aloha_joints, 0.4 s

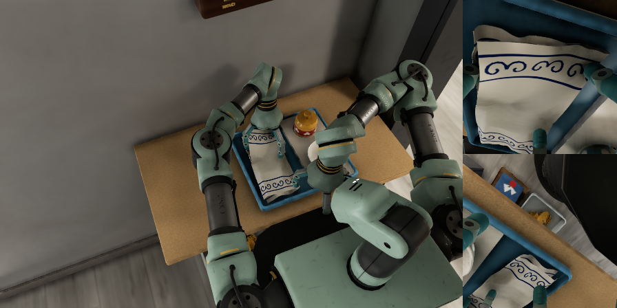R joints 96 24 -78 142 -114 116 160, 279 -85 115, -1 0 -100, -17 99 0, 118, tips 0 -67 147, 58 33 147, -58 33 147. L joints 91 -4 -96 53 -116 118 -27, 530 -45 34, -23 5 -97, 69 -70 -20, 105, tips 0 60 147, 53 -31 147, -53 -31 147. Torso joints 256. Base. Camera -74 246 1006, 53 -15 -84, -35 -94 -5
[1.586, -0.074, -1.668, 0.917, -2.026, 2.052, -0.475, 0.74, 0.000, 0.060, 0.147, 0.053, -0.031, 0.147, -0.053, -0.031, 0.147, 1.672, 0.422, -1.359, 2.472, -1.987, 2.032, 2.793, 0.83, 0.000, -0.067, 0.147, 0.058, 0.033, 0.147, -0.058, 0.033, 0.147, 0.256, 0.000, 0.000, 0.000]

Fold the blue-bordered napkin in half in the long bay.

[1.601, -0.091, -1.703, 0.907, -2.025, 2.092, -0.496, 0.91, 0.000, 0.082, 0.143, 0.062, -0.036, 0.147, -0.062, -0.036, 0.146, 1.672, 0.424, -1.360, 2.470, -1.987, 2.032, 2.791, 0.83, 0.000, -0.067, 0.147, 0.058, 0.033, 0.147, -0.058, 0.034, 0.147, 0.256, 0.000, 0.000, 0.000]
